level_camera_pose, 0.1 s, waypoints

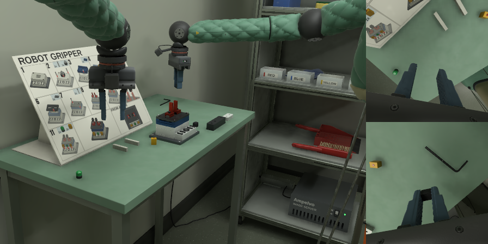R -6 338 1487, 0 100 0, -42 0 91, 16. L -166 291 911, 0 100 0, 99 0 14, 35. Base. Camera 1224, 1 32 95, 100 -4 0
R499584622500600500458500591016 L458573478500600500599500514035 B500500500

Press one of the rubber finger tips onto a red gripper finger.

R498578616499600500454500589000 L458573478500600500599500515035
